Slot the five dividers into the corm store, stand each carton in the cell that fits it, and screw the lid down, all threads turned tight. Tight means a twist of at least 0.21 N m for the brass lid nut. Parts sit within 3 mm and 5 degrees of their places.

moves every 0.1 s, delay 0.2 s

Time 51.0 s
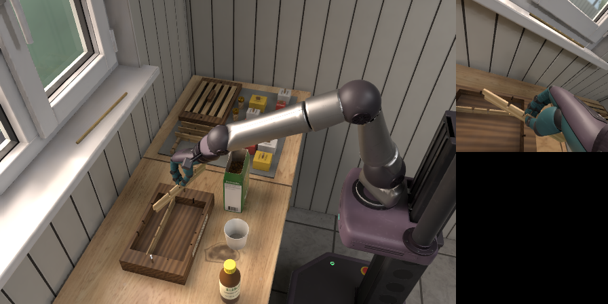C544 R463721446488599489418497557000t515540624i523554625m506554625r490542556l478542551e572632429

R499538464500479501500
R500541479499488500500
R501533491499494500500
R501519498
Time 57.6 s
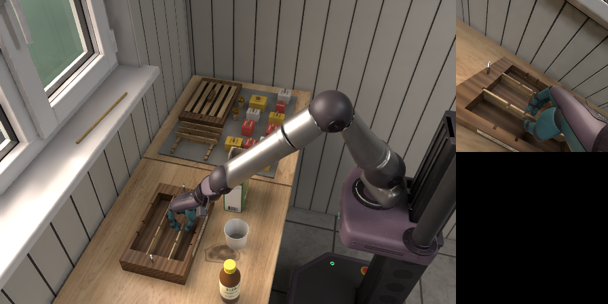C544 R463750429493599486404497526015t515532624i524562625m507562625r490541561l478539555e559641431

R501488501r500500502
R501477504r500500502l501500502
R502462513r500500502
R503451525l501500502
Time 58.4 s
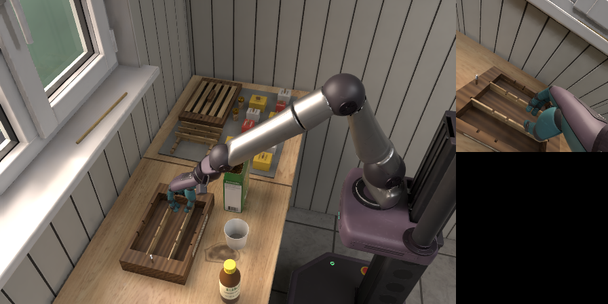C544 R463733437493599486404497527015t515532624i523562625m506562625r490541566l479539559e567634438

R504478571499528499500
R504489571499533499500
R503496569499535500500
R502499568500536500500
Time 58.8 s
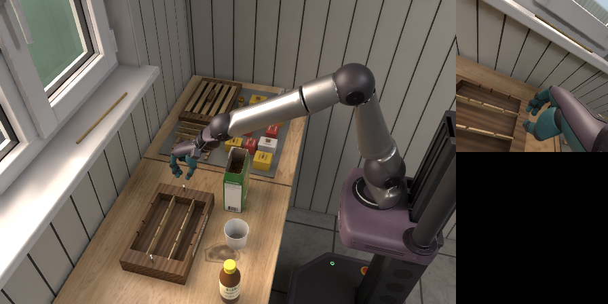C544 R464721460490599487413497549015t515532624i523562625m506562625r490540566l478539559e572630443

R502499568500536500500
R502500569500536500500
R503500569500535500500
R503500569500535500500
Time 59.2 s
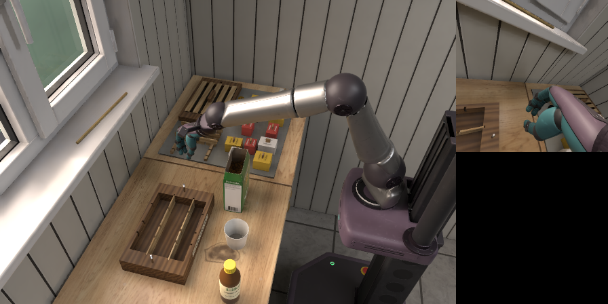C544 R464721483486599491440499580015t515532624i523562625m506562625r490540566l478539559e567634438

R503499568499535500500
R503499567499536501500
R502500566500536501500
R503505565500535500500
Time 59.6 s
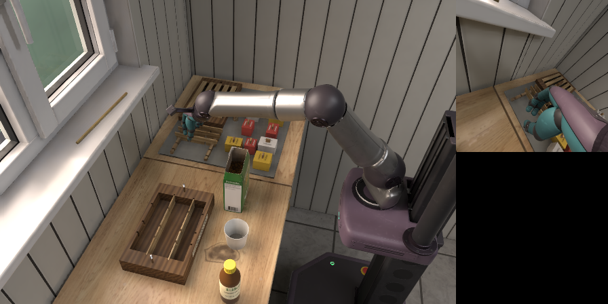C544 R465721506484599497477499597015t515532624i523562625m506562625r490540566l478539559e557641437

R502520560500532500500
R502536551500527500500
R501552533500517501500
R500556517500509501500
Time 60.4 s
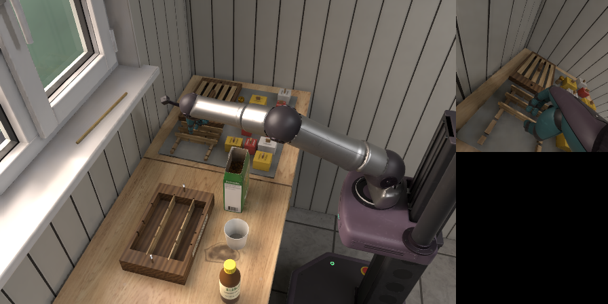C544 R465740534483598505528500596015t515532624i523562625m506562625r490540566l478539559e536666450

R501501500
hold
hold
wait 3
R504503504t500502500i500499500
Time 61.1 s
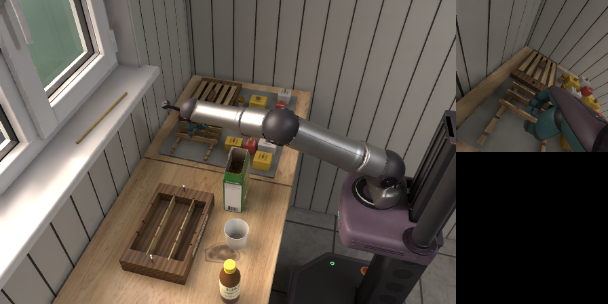C544 R465744534483598505528500596015t515532624i523562625m506562625r490540566l478539559e535668450

R506507509500501500500t500507498i500497499m500498499r500500498l501500498
R508513511t500501500i500499500m500499500r500500499l501500500
R507518509t500505498i500497499m500497499r500500499l500500499
R505519505t501508498i499496499m500496499r500500497l500500498
R503518503t500497501i500501500m500502501r500500501l500500501
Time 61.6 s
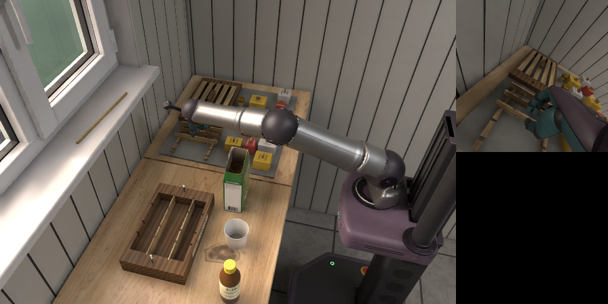C544 R467747536483598505529500596010t515535623i524560625m506561624r490540565l479539559e535669451

R502511501t500499500i500501500m500501500r500500501l500500501
Rt499494502i501503501m500502501r500500503l500500502
Rt500502500i500499500m500498500r500501500
Rt500501501i500498501m500497501r500500501
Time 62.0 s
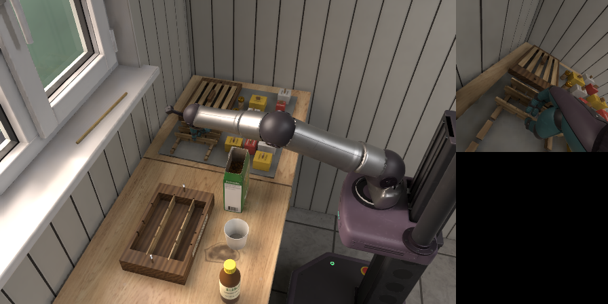C544 R467753537483598505529500596008t515536623i523559625m506560624r490540565l479539559e533672452

Rt500503501i500496501m500496501
Rt500502501m500496501
Rt500503501i500494500m500495500
Rt500505500i500493500m500494500
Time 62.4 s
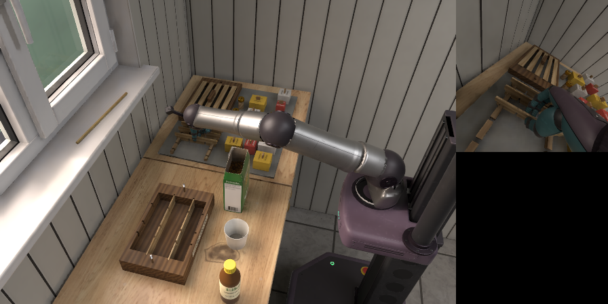C544 R467753537483598505529500596006t515537624i524558626m506558625r490540566l478539559e533672452

Rt500503499i500497499m500498499
Rt501509497i499497498m500497498r500500498l501500499
R501500500t501515494i498495497m500495496r500500497l501500497
Rt501516494i498494497
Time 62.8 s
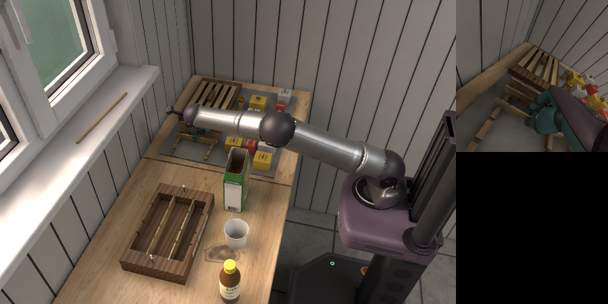C544 R467753537483598505529500596001t515538625i524554626m506554626r490540566l478539559e533672452

R501498500i498492497m499493496r500500497
R501495501m499492497r500500497l501500498
R501491501l501500498
R501487501t502514495r500500497l500500498
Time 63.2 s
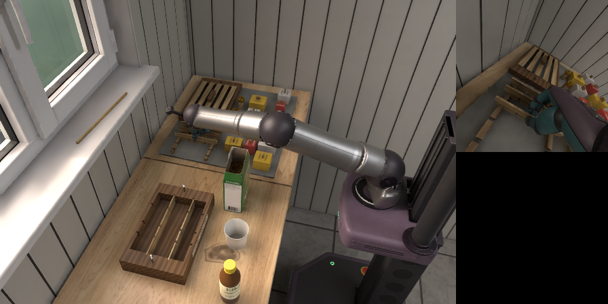C544 R467753537483598505529500596000t515540624i524554626m506554625r490540563l479539557e533672452

R502482500r500500497l500500498
R502478500
R502478500r500501497l500501498
R501482500
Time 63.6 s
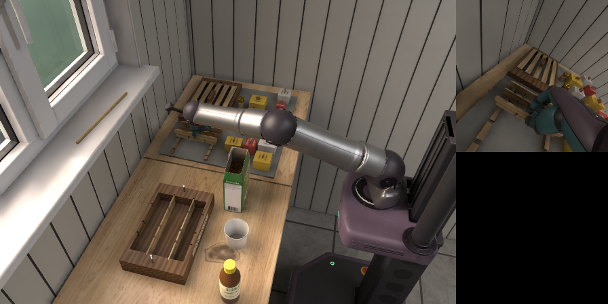C544 R467749537483598505529500596000t515540624i523554626m506554626r490540559l479539554e534670452

R501489500
Rr500501499l500501499
hold
hold
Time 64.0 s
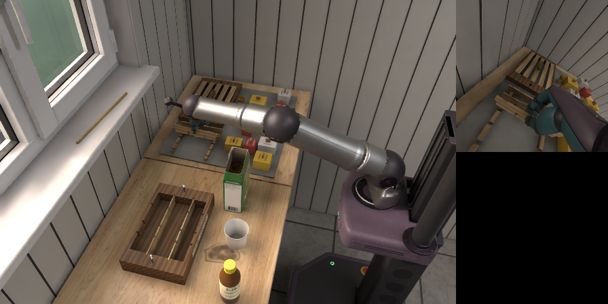C544 R467743537483598505529500596000t515540624i523554626m506554626r490541557l479540552e535667452

Rr499501499l500501499
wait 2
R500492495
R500483488
R499469476
R498460466
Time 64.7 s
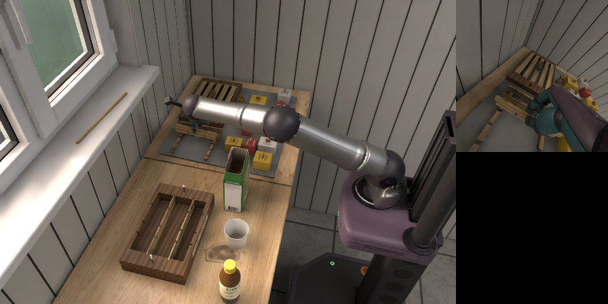C544 R467743537483598505529500596000t515540624i523554626m506554626r490542556l478542551e536667451

R496454453
R495454443
R494462432500500499500
R494473425
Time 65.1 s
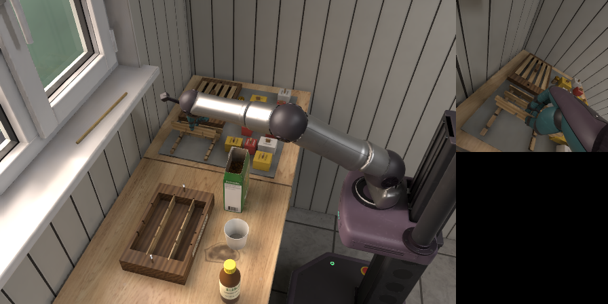C544 R466731527483598505529500596000t515540624i523554626m506554626r490542556l478542551e539661445

R494486421501499499500
R494495420501499499500
R494499419
R494500419500499499500
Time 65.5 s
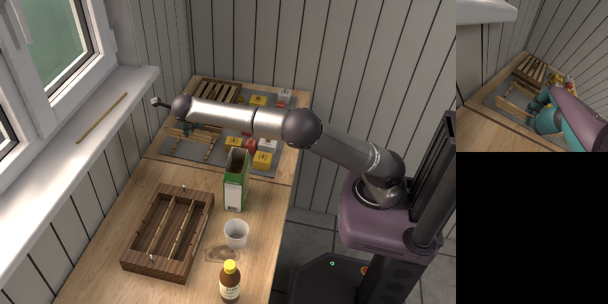C544 R463721503484598506529499596000t515540624i523554626m506554626r490542556l478542551e544656432

R493499419500498499500
R493499420
R494503421501498499500
R495512424
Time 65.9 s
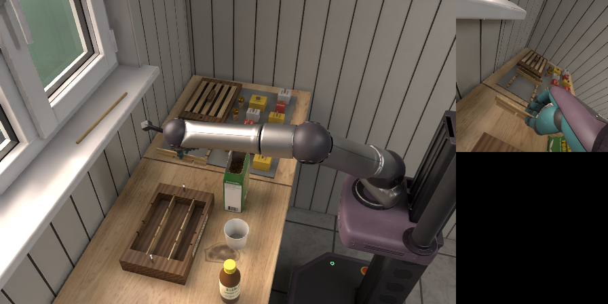C544 R461721476484599506528498596000t515540624i523554626m506554626r490542556l478542551e548656419

R496527441
R497540461500500499500
R499542482
R501534493
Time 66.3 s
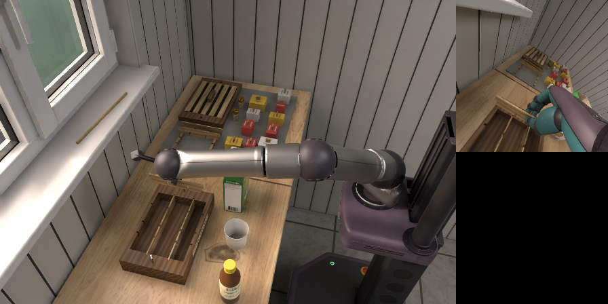C544 R458724450485599507526497597000t515540624i523554626m506554626r490542556l478542551e549662410

R502520499
hold
hold
hold
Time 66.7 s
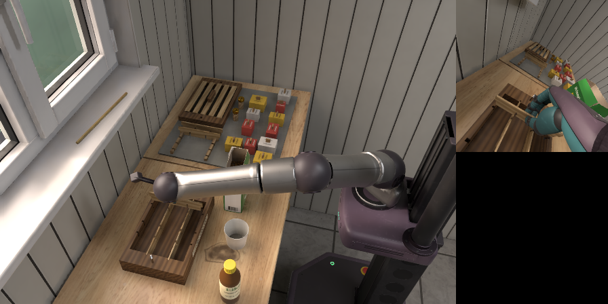C544 R458736445486599508526496596000t515540624i523554626m506554626r490542556l478542551e547667407

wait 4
R500503501500499499500
R499507501500499498500
R499511501
R500513500500500498500
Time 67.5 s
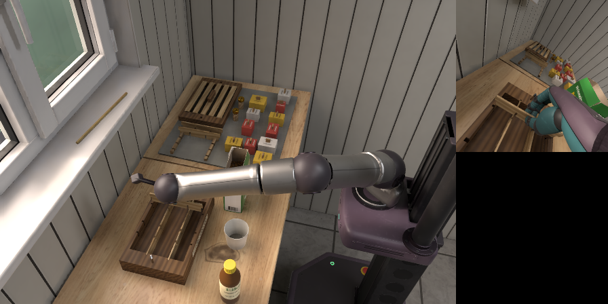C544 R458737445486599507526496597000t515540624i523554626m506554626r490542556l478542551e547668407

R502513499
R502512499
Ri499493498m499492496r500501500
hold
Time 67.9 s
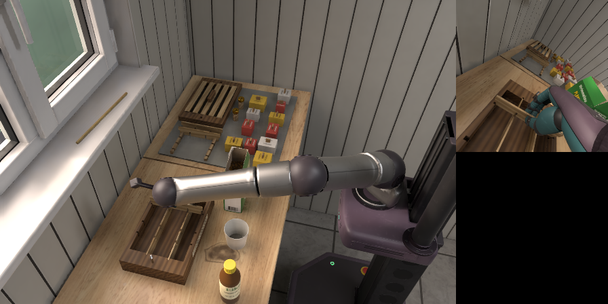C544 R457741445488599507525496597000t515540624i523554626m506554626r490542556l478542551e545670407

hold
R501500501
hold
hold
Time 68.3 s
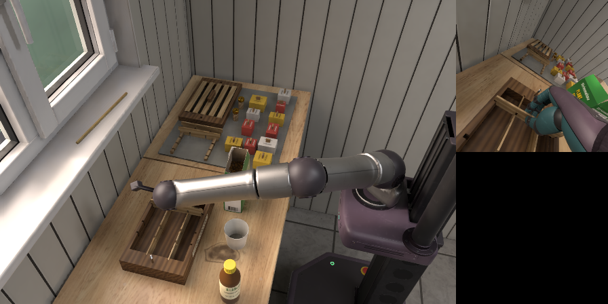C544 R457744445489599507525496597000t515540624i524554626m506554626r490543556l478542551e545671407

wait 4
R502500500501500501500
R502502500502500502500
R502503499
R501503499
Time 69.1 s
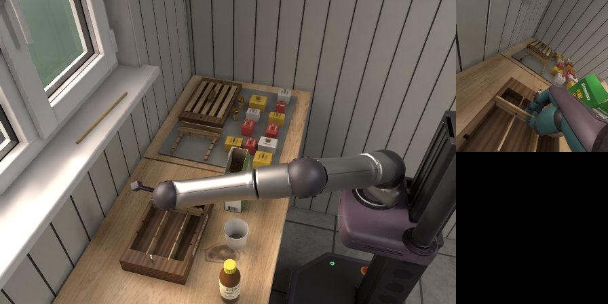C544 R457744445488599508525495597000t515540624i524554626m506554626r490543556l478542551e544671407

R502502501
R502501502
R503501503
R502500504
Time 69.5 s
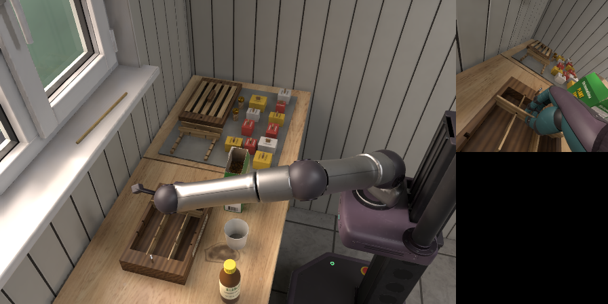C544 R457745445487599509525494597000t515540624i524554626m506554626r490543556l478542551e545672406

R501500503
R500500502
R500500500
R501500499
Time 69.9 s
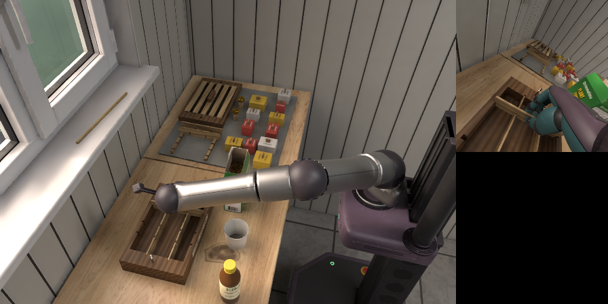C544 R457746446487599509525494597000t515540624i524554626m506554626r490543556l478542551e545672406

hold
hold
hold
hold
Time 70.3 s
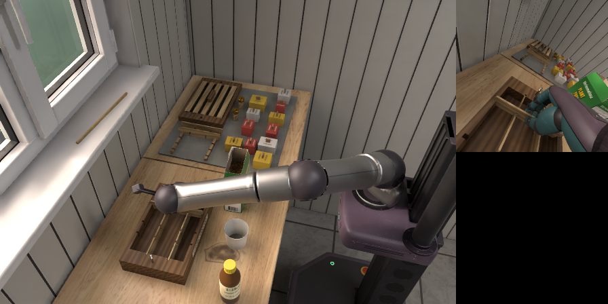C544 R457746445487599509525494597000t515540624i524554626m506554626r490543556l478542551e545672406

hold
R501500500
hold
R500500499
R500500499
R501500500
R503500501
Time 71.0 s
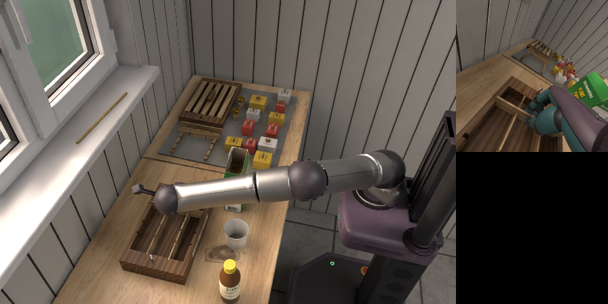C544 R457746445487599509525494597000t515540624i524554626m506554626r490543556l478542551e545672406

hold
R503500502
R502500502
R502500501
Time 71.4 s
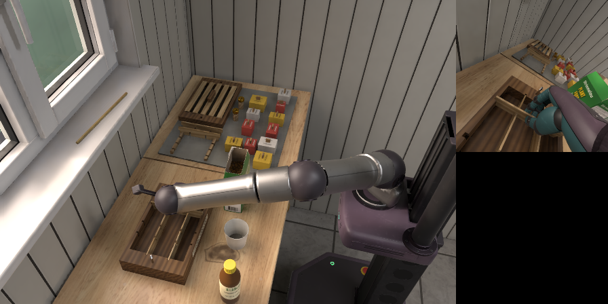C544 R457746445487599509525494597000t515540624i524554626m506554626r490543556l478542551e545672406

hold
Ri498492497m500493497
hold
hold
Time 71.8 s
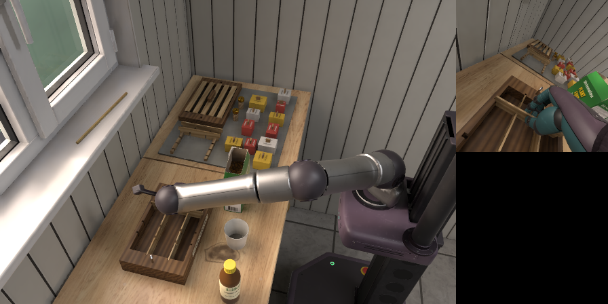C544 R457747445487599509525494597000t516540624i524554626m506554626r490543556l478542551e545672406

hold
R501501501500500501500
R501503501501500501500
R501506501502500502500
R501507500502500502500
R501507500502500503500
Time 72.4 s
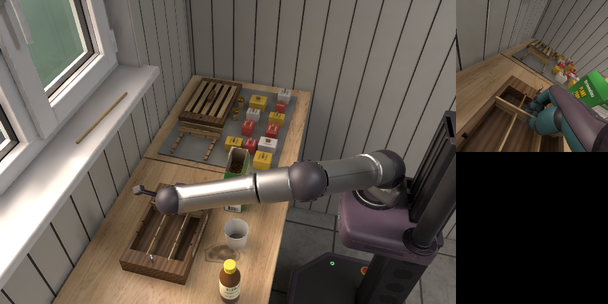C544 R457747445486599510525494597000t516540624i524554626m506554626r490543556l478542551e545672406

R501509501502499502500
R501507501502499502500
R501505501
Rt500515495
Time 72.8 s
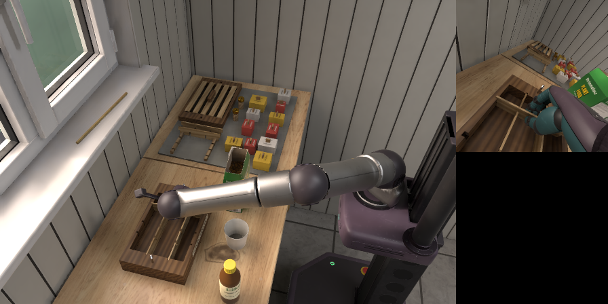C544 R457749445484598512525492596000t516540624i524554626m506554626r490543556l478542551e545674404

hold
hold
R501497501
R502492501500500501500
R502490501501500502500
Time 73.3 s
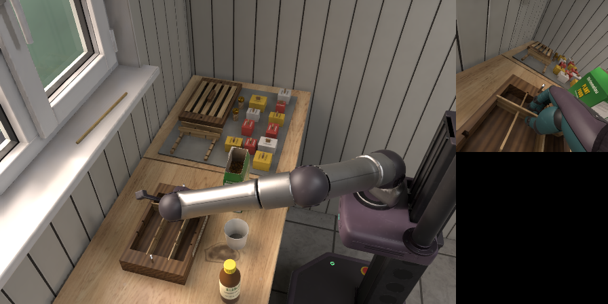C544 R457750445483598513525492597000t516540625i524554626m506554626r490543556l478542551e546674403

R502489501502500503500
R502492501502499504500
R501494500502499504500
R501498501
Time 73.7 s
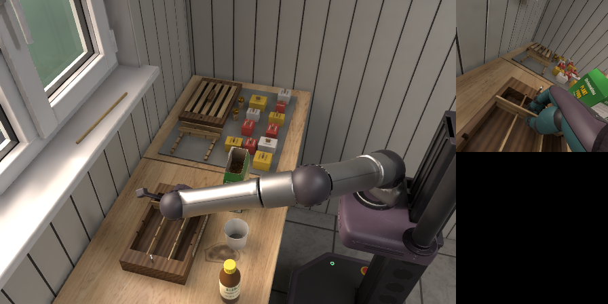C544 R457747445481597514525491596000t515540625i524554626m506554626r490543556l478542551e547673402

R502501501501500502500
hold
hold
hold
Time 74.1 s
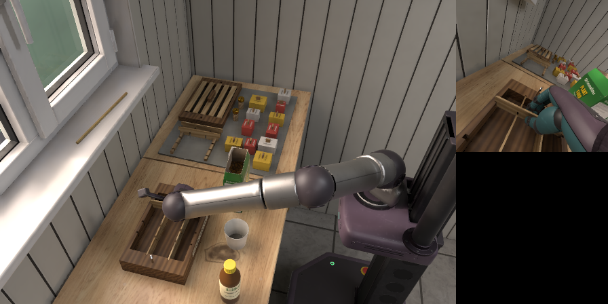C544 R457747445478596515525490596000t515540625i524554626m506554626r490543556l478542551e548672401

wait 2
R501500501
R501500502500501500500
hold
R502500502
R503499501
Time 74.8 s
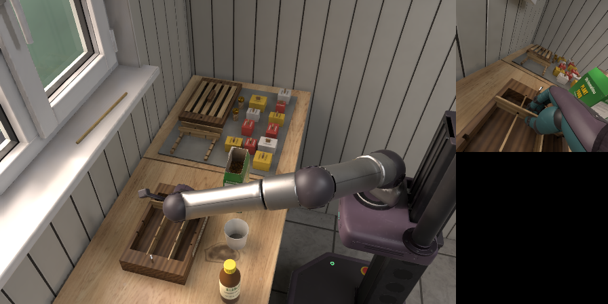C544 R457747446478596516525490596000t515540625i524554626m506554626r490543556l478542551e548672401

R503500499
R503499498
R502500498
R501500498
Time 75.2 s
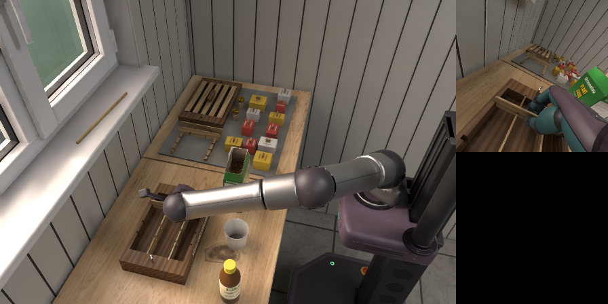C544 R458748446478596516525490596000t515540625i524554626m506554626r490543556l478542551e548672401

R500500498
R500500499
hold
R501500502
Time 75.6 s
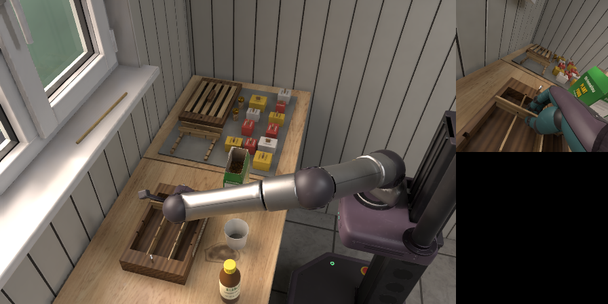C544 R457748445478596516525490596000t515540625i524554626m506554626r490543556l478542551e548673400

R502500503
hold
hold
hold
hold
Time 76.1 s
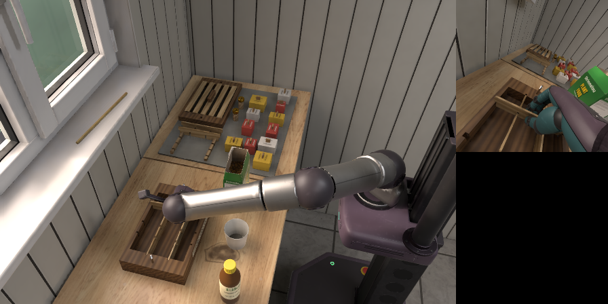C544 R457748445478596516525490596000t515540625i524554626m506554626r490543556l478542551e548673401

hold
R501496501500501500500
R501492500499502500500
R500490500499503500500
R500492500498503500500
R500497500499503499500
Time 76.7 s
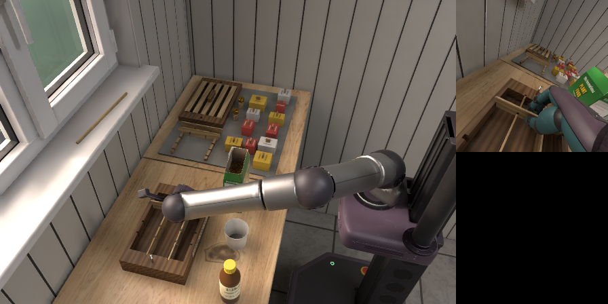C544 R457747445478596516527490596000t515540625i524554626m506554626r490543556l478542551e548673401

R500502501499503499500
hold
hold
Rt502515494m499492496
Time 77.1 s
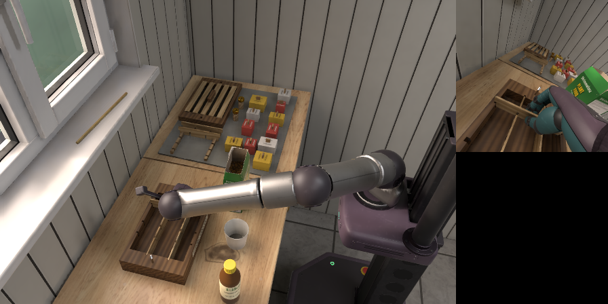C544 R457746445479597515530491595000t515540625i524554626m506554626r490543556l478542551e547673402

hold
hold
R503501500500499502500
R504502500500498503500
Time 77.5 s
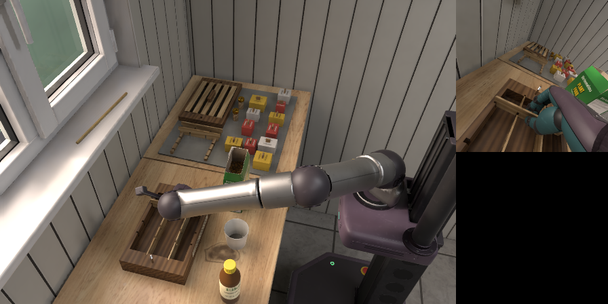C544 R457746445480597515530492595000t516540625i524554626m506554626r490543556l478542551e546674402

R503503499
R502502500
R502502501
R503501501
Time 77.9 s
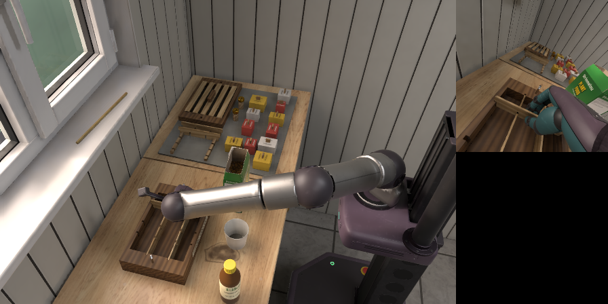C544 R457747445477596515529492595000t516540624i524554626m506554626r490543556l478542551e548673401

R503500503
R503500503
R501500503
R500500502
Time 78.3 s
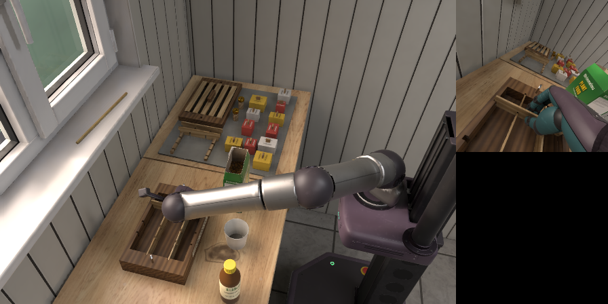C544 R458748445477596515529492595000t516540625i524554626m506554626r490543556l478542551e548673401

R500500501
R501500500
hold
hold
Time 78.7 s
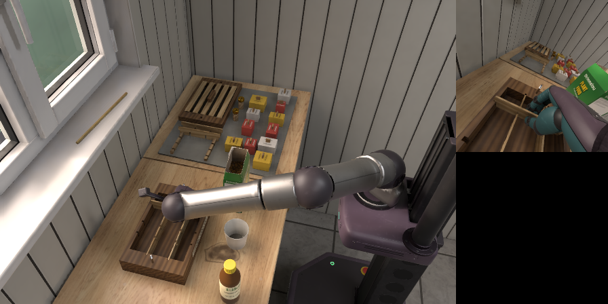C544 R457748445477596515529492595000t516540624i524554626m506554626r490543556l478542551e547673401

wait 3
R501499502
R500500503500499500500
R501500504
hold
R503500502
